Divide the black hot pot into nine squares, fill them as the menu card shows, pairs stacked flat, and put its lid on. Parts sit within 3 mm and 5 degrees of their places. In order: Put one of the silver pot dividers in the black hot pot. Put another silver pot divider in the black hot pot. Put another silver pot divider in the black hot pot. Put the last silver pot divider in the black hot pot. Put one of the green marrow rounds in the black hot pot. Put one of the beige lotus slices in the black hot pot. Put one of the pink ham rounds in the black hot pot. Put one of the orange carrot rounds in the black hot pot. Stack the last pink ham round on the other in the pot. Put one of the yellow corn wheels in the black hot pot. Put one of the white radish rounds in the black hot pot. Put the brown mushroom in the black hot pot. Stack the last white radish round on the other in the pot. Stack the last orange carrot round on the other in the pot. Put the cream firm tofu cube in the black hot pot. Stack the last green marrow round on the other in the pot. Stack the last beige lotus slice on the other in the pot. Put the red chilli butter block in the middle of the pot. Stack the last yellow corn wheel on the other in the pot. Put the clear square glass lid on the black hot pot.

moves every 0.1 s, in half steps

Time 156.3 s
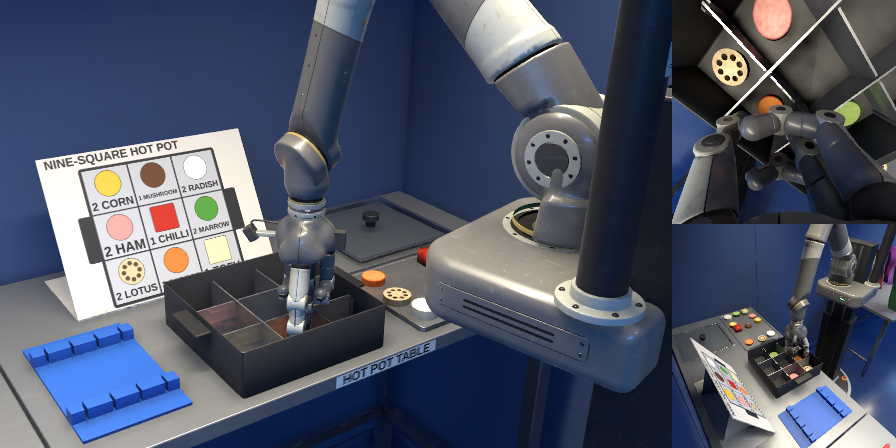C523 R492658541500600498516502599048t500439683i530474619m500509689r470475619e520499521

R510408501500512500500
R537430521500520500500t500497500
R566464541500528500500t500497500
R585488553500530500500t500497500
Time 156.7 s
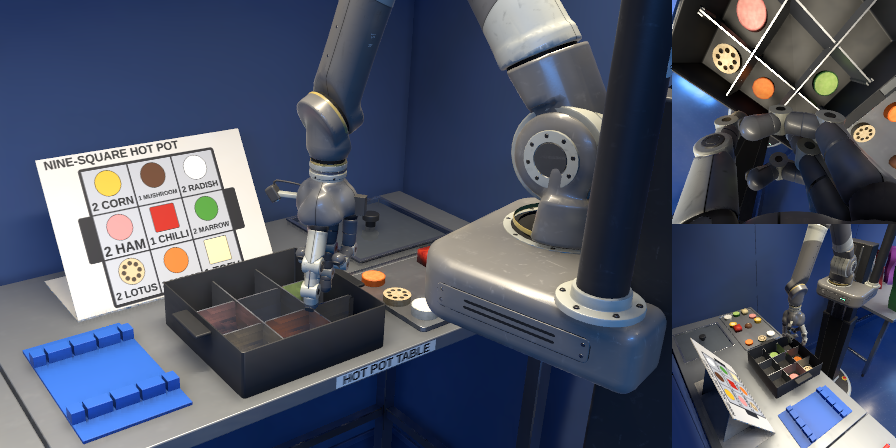C523 R502646546499600498532502595051t500436683i530474619m500509689r470475619e532489515

R592498554501530497500t500497500
R594502553501530497500t500497500
R592502554502530499500t500497499
R595500554502530499500t500497499e547498531
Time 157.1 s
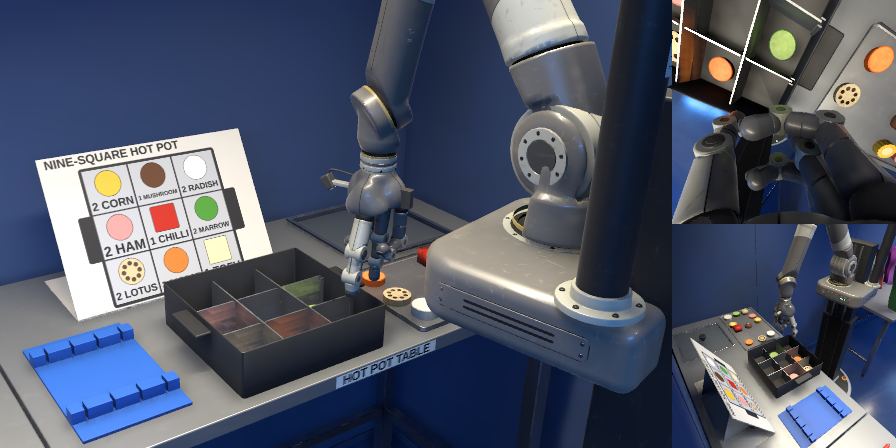C523 R523646558499600499553501585054t500432683i530474619m500509689r470475619e541487521

R594498553502528499500t500497499
R595500550501528497500t500497499
R594504548501528497500t500497499
R595506550502530499500t500497499
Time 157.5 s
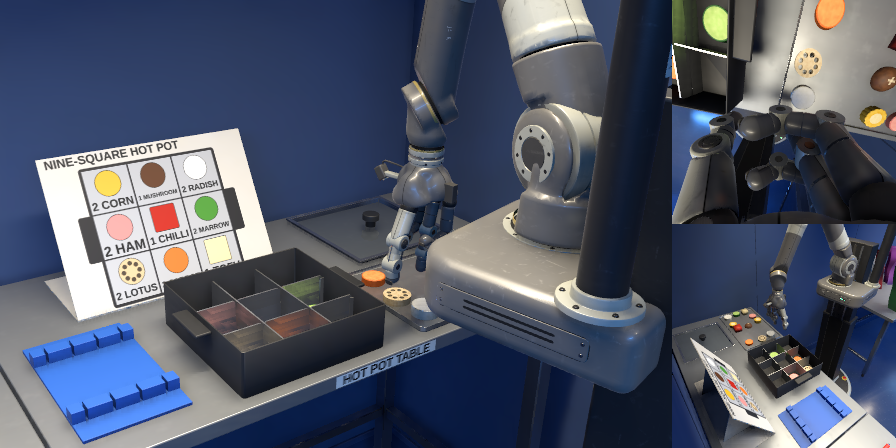C523 R543646569500600500570500571057t500429682i530474619m500509689r470475619e551487527

R597506551502530499500t500497499
R597504551501528497500t500497499
R596502552501528497500t500497499
R593500551502530499500t500497499
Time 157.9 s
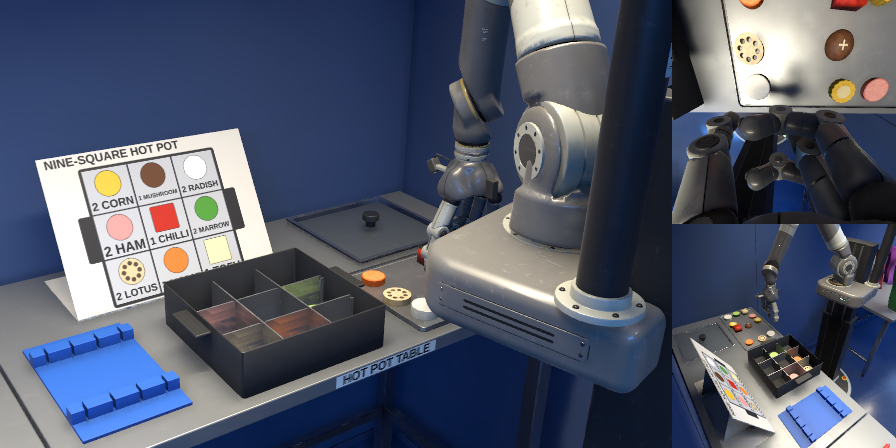C523 R565647580501600500584499554060t500426681i530474619m500509689r470475619e560490534

R595502550502530499500t500497499
R590504550501528497500t500497499
R586508550501528497500t500497499
R577526544501532497500t500497499
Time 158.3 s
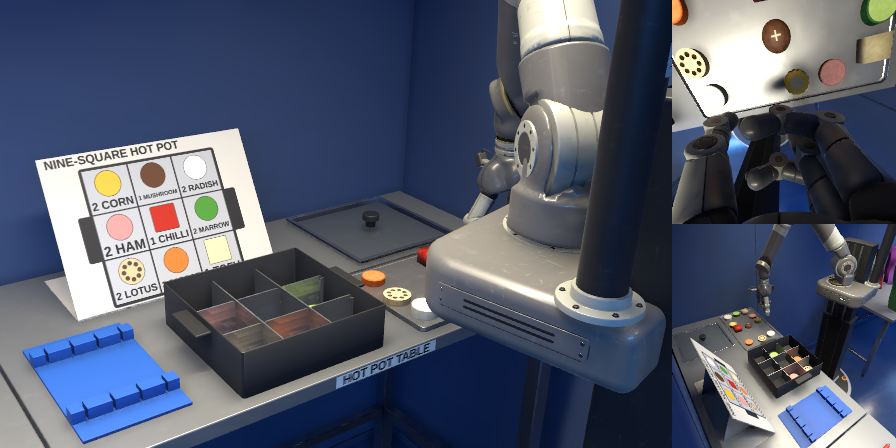C523 R584649591502600500594499533063t500423680i530474619m500509689r470475619e568494541

R571542536501534497500t500497499
R543546524503526498500t500497499e520538539
R517542509503518498500t500497499e513528527
R503524501t500497499
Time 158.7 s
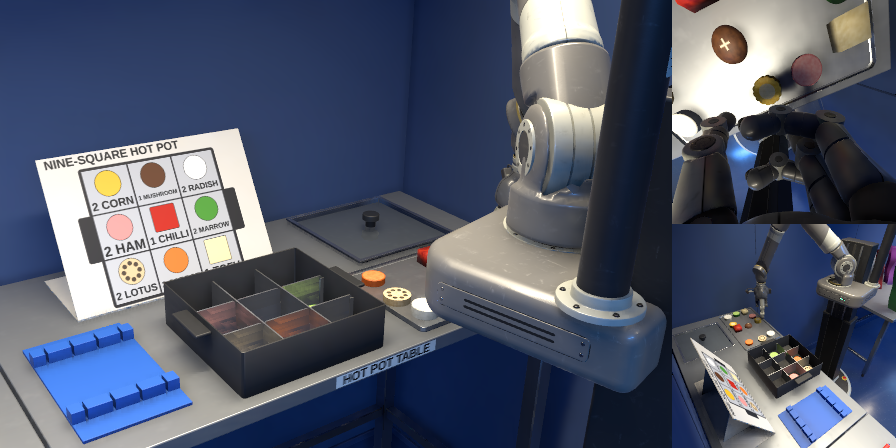C523 R593658595503600500599497516066t500420679i530474619m500509689r470475619e572503550

Rt500497499
R499500498500500500500t500497499
R499500498t500497499
Rt500497499
Rt500497499
Rt500497499
Rt500497499
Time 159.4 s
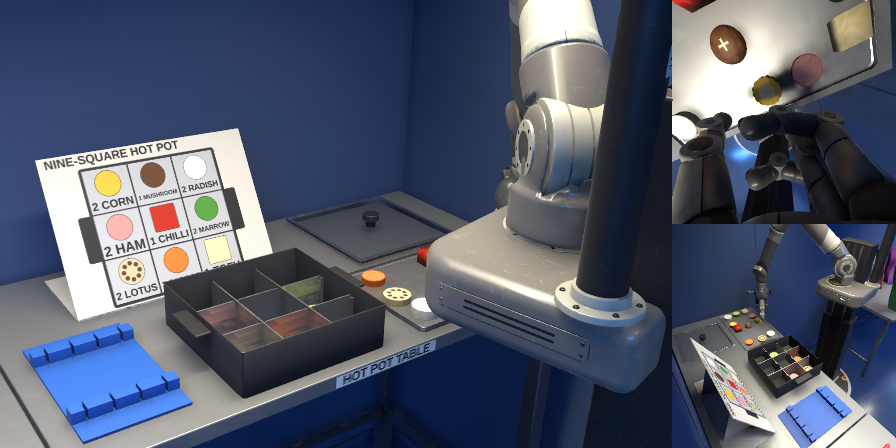C523 R593659595503600500599497516072t500414677i530474619m500509689r470475619e572503550

Rt500497499
Rt500497499
Rt500499499
Rt500499499
Rt500502501
Rt500502501
hold
Rt500502501
Rt500502501
Rt500502501
Rt500502501
Rt500502501
Rt500502501
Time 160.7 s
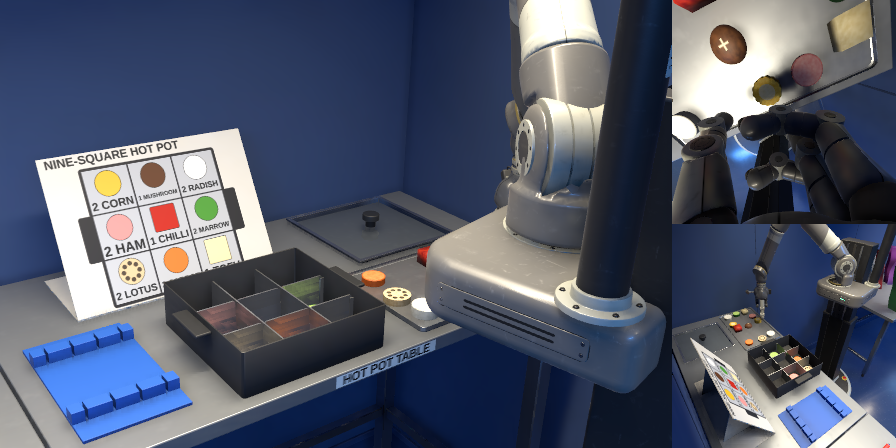C523 R593659595503600500599497516069t500417679i530474619m500509689r470475619e572503550

Rt500502501
Rt500502501
Rt500503501
R499508510t500503501
R496518521t500503501
R494530531t500503501
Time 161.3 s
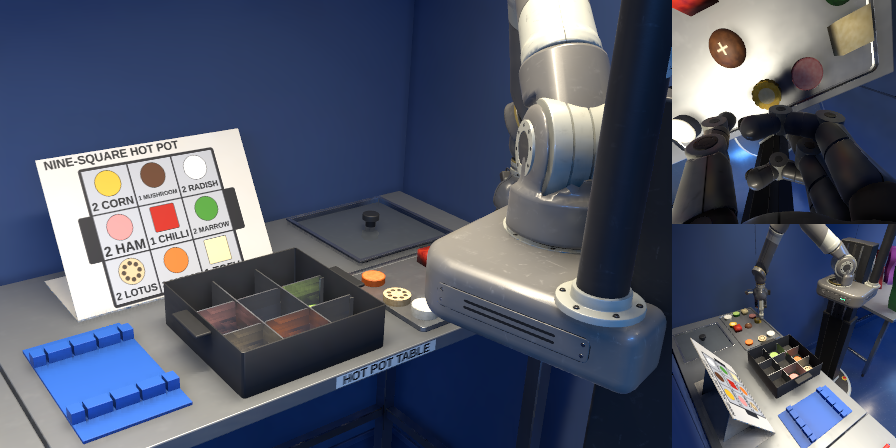C523 R592660597503600500599497516066t500420680i530474619m500509689r470475619e572505552

R496538534t500503501
R498534524t500503501
R498528513t500503501
R498522505t500503501
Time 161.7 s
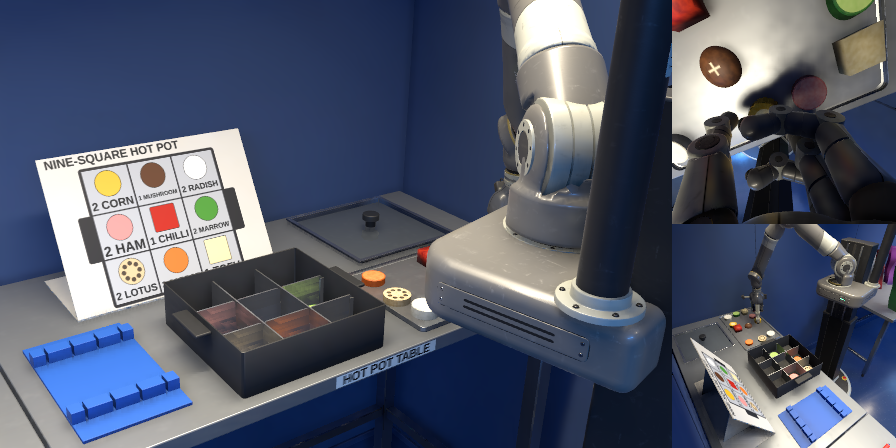C523 R591668603503600500599497516063t500423681i530474619m500509689r470475619e571513558

R499520503t500503501
R501512502t500503501
Rt500503501
Rt500503501
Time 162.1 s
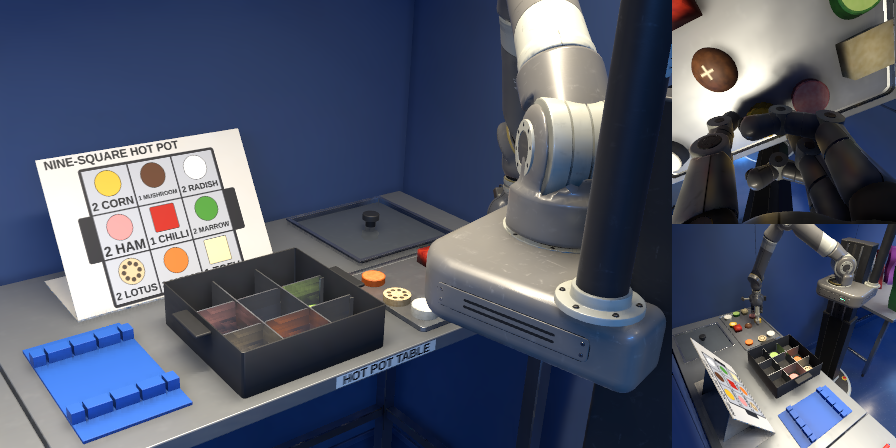C523 R592671603503600500599497516060t500426682i530474619m500509689r470475619e572515559

Rt500503501
Rt500503501
R499500498t500503501
Rt500503501
R499500498t500503501
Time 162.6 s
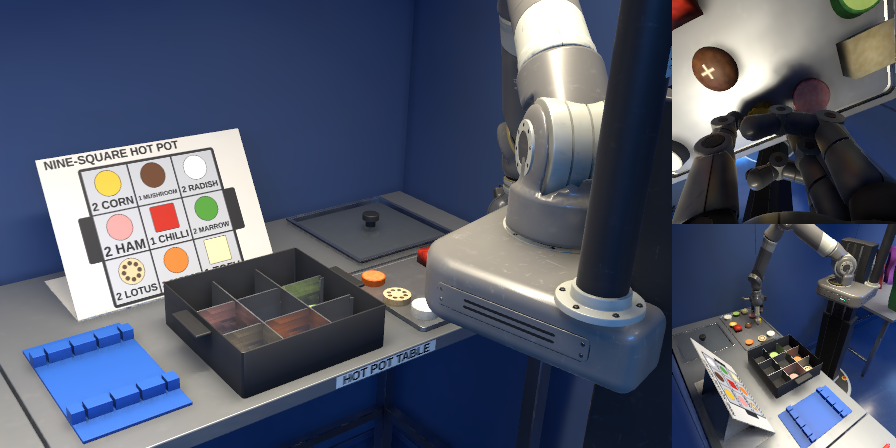C523 R591671603503600500599497516056t500430683i530474619m500509689r470475619e572515559

Rt500503501
Rt500503501
Rt500503501
Rt500503501
Rt500503501
Rt500504501
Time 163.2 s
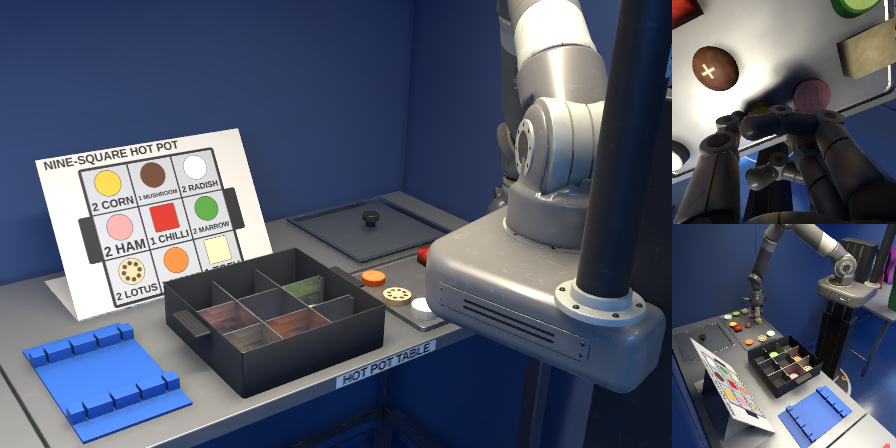C523 R591671603503600500599497516051t500435685i530474619m500509689r470475619e572515559

hold
Rt500504501
Rt500504501
hold
Rt500504501
Rm500504501
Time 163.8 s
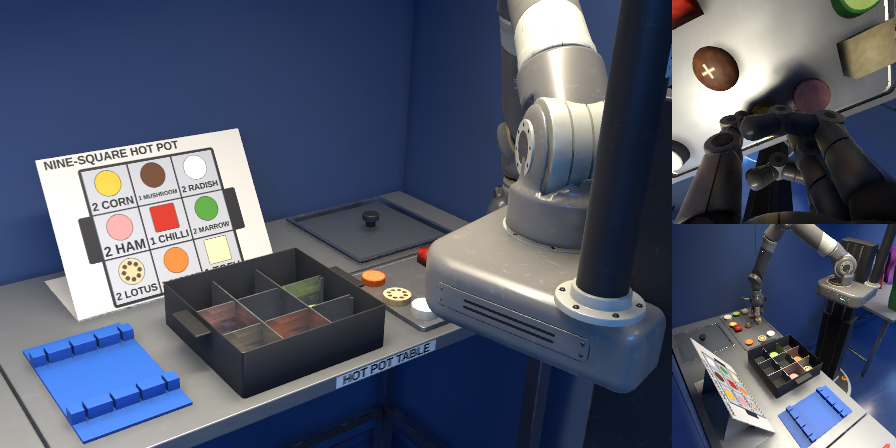C523 R591671603503600500599497516048t500439686i530474619m500510689r470475619e572515559

hold
Rt500502500m500502500
Rt500502500m500502500
hold
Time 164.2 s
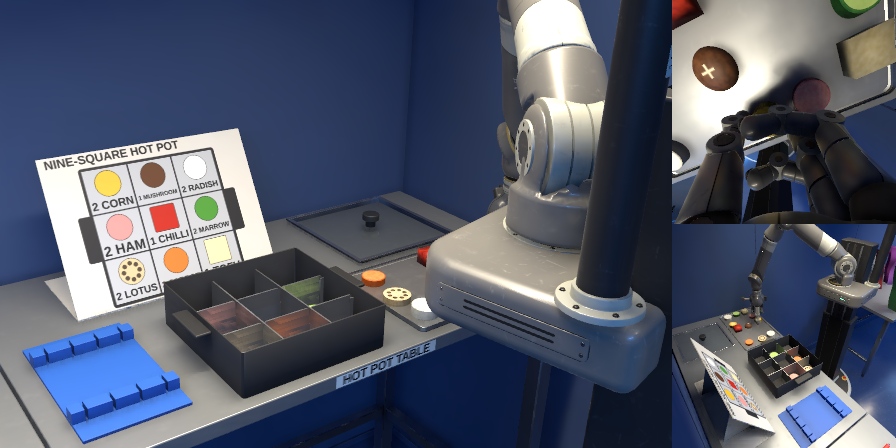C523 R591671603503600500599497516047t500441686i530474619m500511689r470475619e572515559

Rt500503500m500504501
R500498500
R500484500
R500464500t500501500m500501500
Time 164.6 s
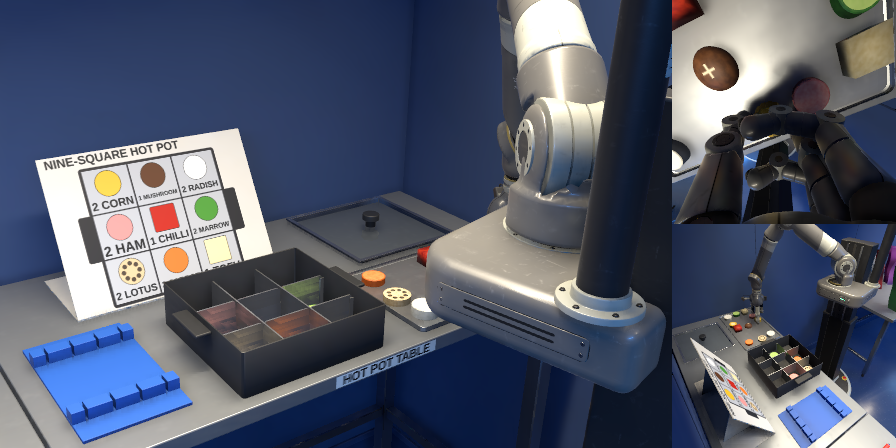C523 R591670603503600500599497516048t500443686i530474619m500515690r470475619e572514558

R500440500500502500500t500501500
R498422501500504500500
R485414497500506500500
R465416490500506500500
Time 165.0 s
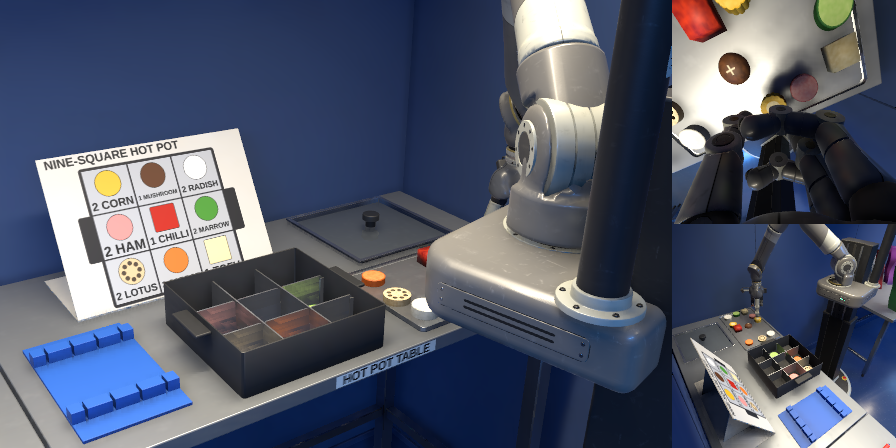C523 R590654603503600501599497513043t500444686i530474619m500510689r470475619e568503550

R435440482498506501500
R409470473497506499500
R400492469497506499500
R398498470500506500500
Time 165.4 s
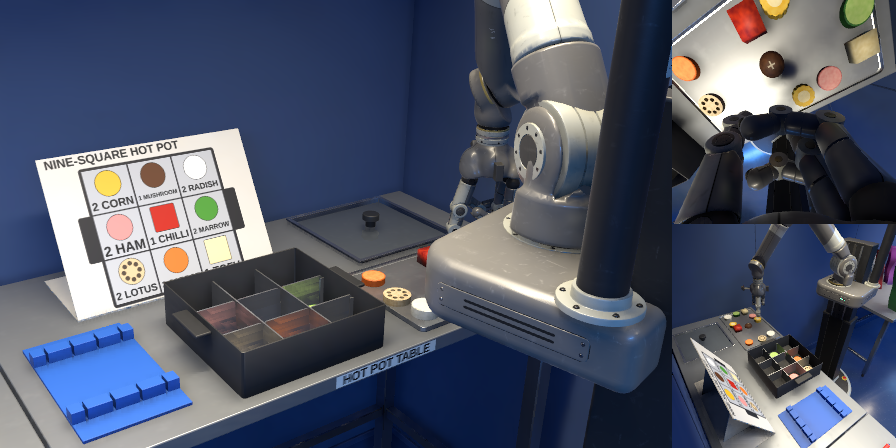C523 R572645598503600500600497508043t500444686i530474619m500510689r470475619e557496541

R401498466500506500500
R400496465498506501500e451492470
R398498466498504501500e454494471
R401502466500504500500e451498470
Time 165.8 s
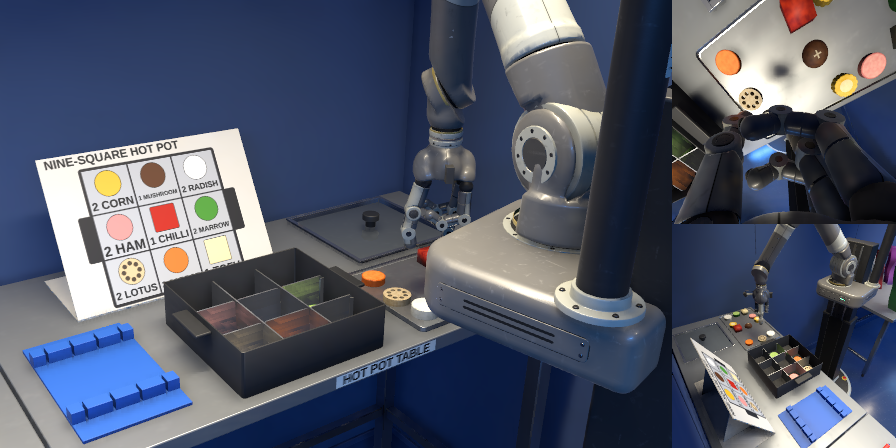C523 R550645591502600500600498504043t500444686i530474619m500510689r470475619e546494534

R401502466500506500500
R401500466498506501500
R401500466498506501500
R402500468
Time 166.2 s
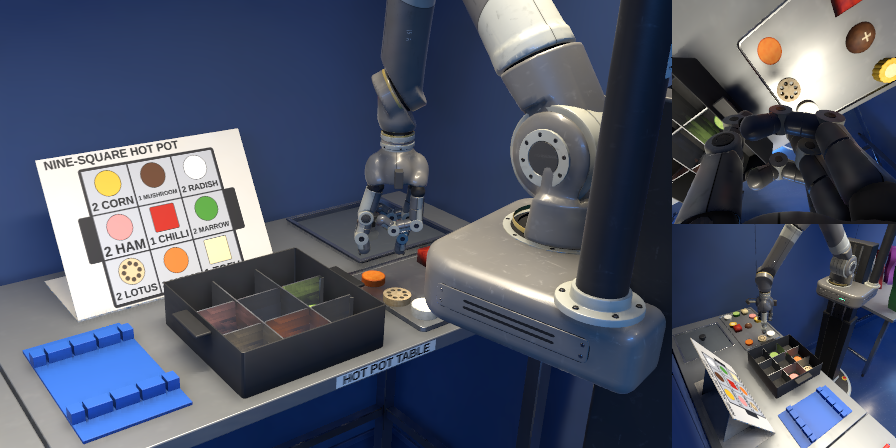C523 R528645583503600500600497500043t500444686i530474619m500510689r470475619e534495527

R400498469501504502500
R400498469501506502500
R402498468500506500500
R401498466500506500500
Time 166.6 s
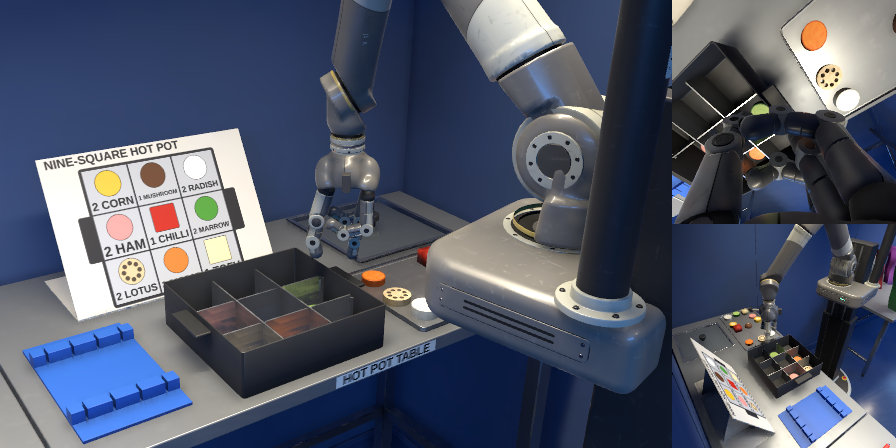C523 R506645576502600500600498496043t500444686i530474619m500510689r470475619e523497519

R399500467
R398502470499504503500
R400502469498506501500
R402500468500506500500e462520473
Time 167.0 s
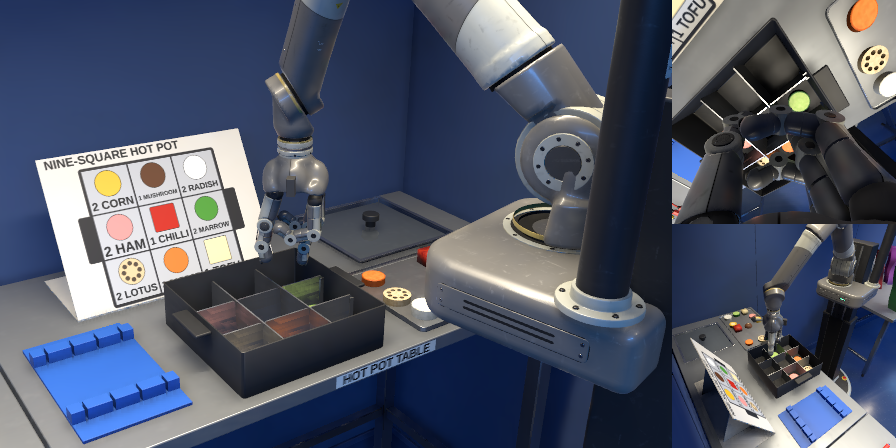C523 R484645569502600499600498492043t500444686i530474619m500510689r470475619e513501512

R401500466501506502500
R401500466
R400500465501504502500
R402502468500506500500
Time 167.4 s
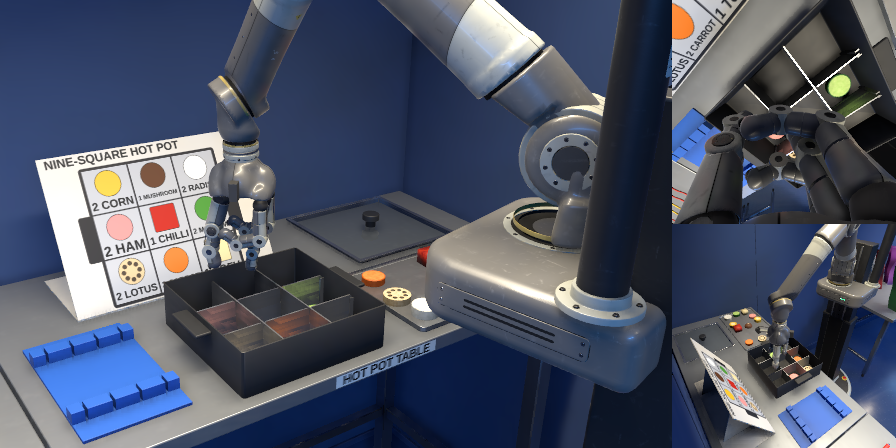C523 R462645562502600500599498488043t500444686i530474619m500510689r470475619e504507505

R428512478
R462522489499504503500
R486518496
R497506499
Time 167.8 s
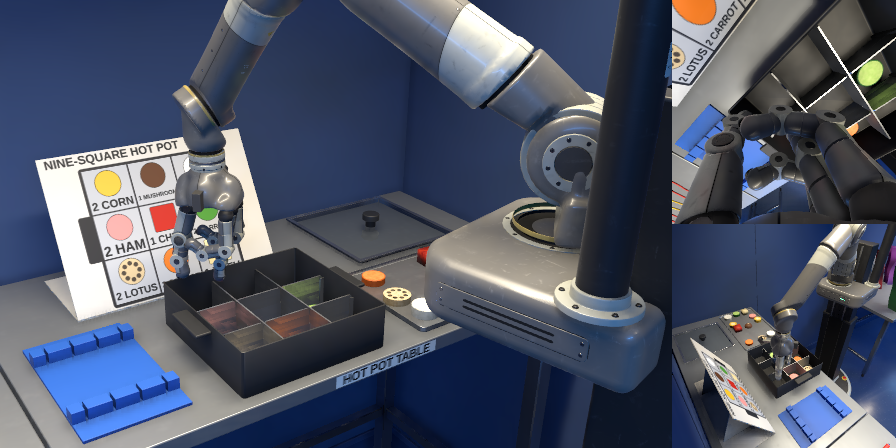C523 R451648559502600499599498485043t500444686i530474619m500510689r470475619e498513504

hold
hold
hold
hold
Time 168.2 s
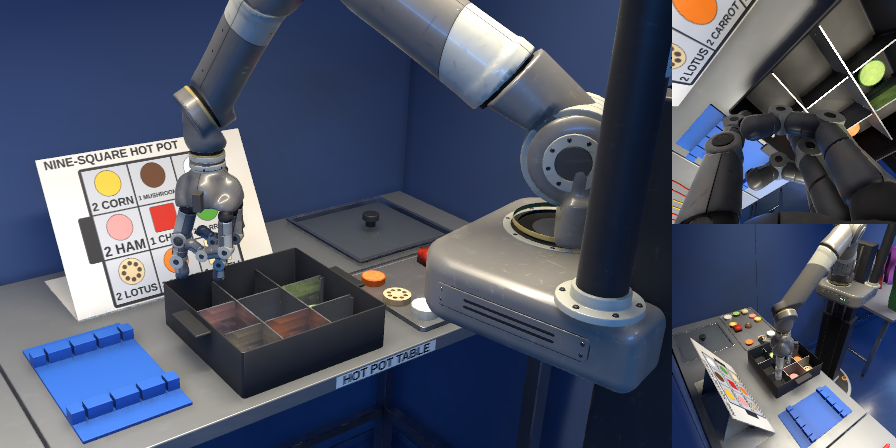C523 R451648559501600499599499485043t500444686i530474619m500510689r470475619e499513504

Rt500496500
hold
Rt500496500
Rt500496499
Rt500496499
Rt500496499
Rt500496499
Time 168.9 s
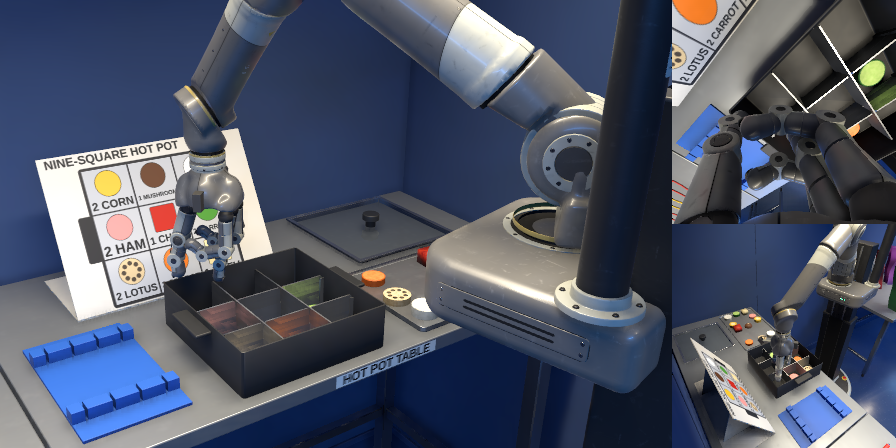C523 R451648559501600499599499485050t500437685i530474619m500510689r470475619e499513504

Rt500496499
Rt500496499
Rt500496499
Rt500496499
Rt500496499
R503500501
R520500507t500497499
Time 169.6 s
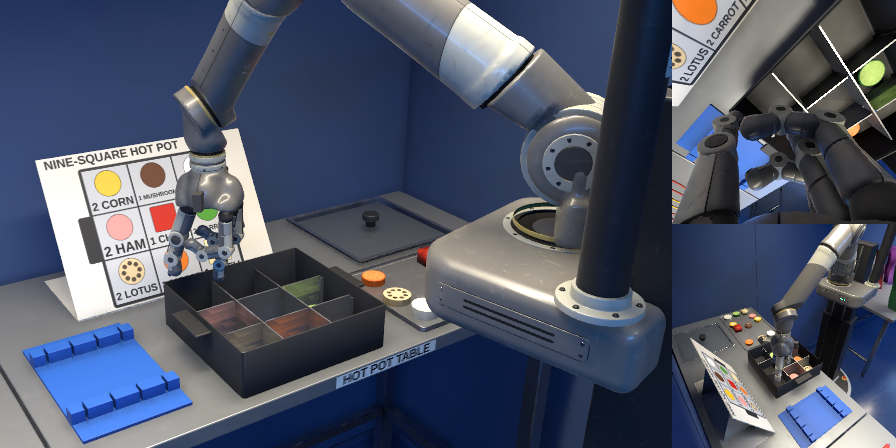C523 R451648559501600499599499485056t500430684i530474619m500510689r470475619e499513504

R542498513500498500500t500497499
R571498520500496500500t500497499
R593498523500496500500t500497499
R603500525500496500500t500497499
